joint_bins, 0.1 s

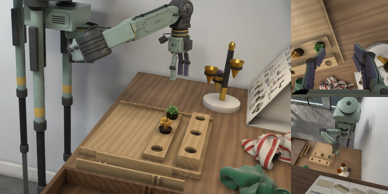R joints 67 106 -65 113 110 -103 71, 645 -58 168, 9 -3 -100, 35 94 1, 71. Torso joints 620. Base. Camera 771 -1388 619, -17 91 -39, 97 22 9

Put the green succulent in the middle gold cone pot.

135 122 126 128 123 129 113 151 129 128 128 128
